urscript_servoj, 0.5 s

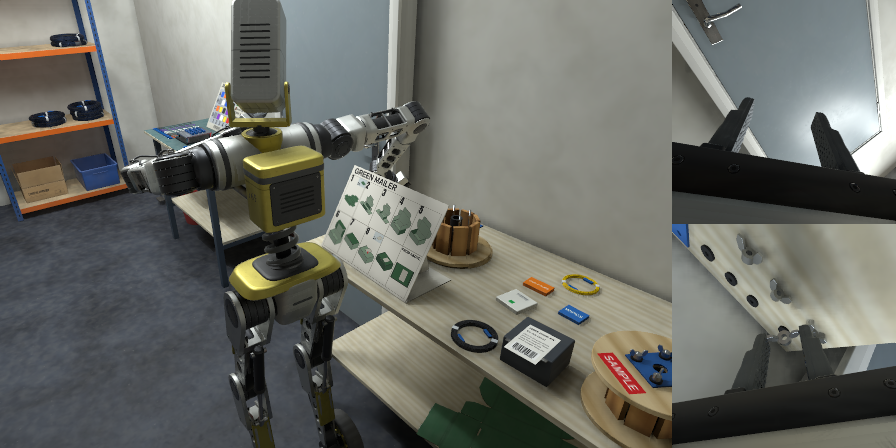R joints 22 95 -73 98 36 -59 67, 221 -671 859, -5 -69 -72, 42 64 -64, 33. L joints 72 10 -79 114 3 -42 34, 405 -205 1205, 50 -87 0, 71 41 57, 62. Torso joints 473. Base. Camera -1032 486 1620, 74 -49 -46, -56 -83 -2
servoj([0.3786, 1.6636, -1.2826, 1.7046, 0.6209, -1.0357, 1.1665]) # right
rq_move(179) # right
servoj([1.2574, 0.1755, -1.3739, 1.9860, 0.0466, -0.7338, 0.5890]) # left
rq_move(110) # left
set_torso([0.473])
set_base([0.000, 0.000, 0.0000])

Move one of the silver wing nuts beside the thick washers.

servoj([0.3607, 1.6394, -1.2491, 1.6562, 0.6427, -1.0623, 0.7462]) # right
rq_move(255) # right
set_base([0.000, 0.000, 0.0004])
